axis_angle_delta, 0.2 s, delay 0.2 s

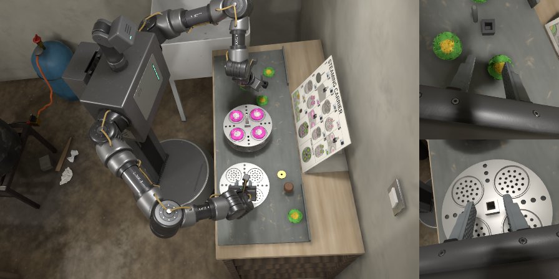R 544 -202 67, -15 69 -71, 98 21 0, 43. L 500 273 101, 19 38 -90, 89 -45 0, 43. Camera 744 -729 1506, -24 43 -87, 96 26 -14

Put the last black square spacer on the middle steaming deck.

right position: 0.0 0.0 0.0; rotation: -0.28 0.16 0.95 0.1
left position: 2.1 5.9 -3.4; rotation: 0.08 -0.03 1.00 15.6
